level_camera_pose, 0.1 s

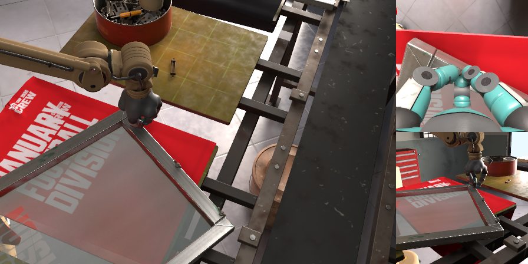R -97 949 712, 0 100 0, 66 0 -75, 3, tips 0 -16 117, 10 5 119, -8 5 118. Camera 1001, 5 81 58, 100 -6 0
R476737428500600500566500425003t500500500i500500500m500500500

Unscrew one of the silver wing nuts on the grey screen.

R476737428500600500593500464000t500505497i493496495m504498497
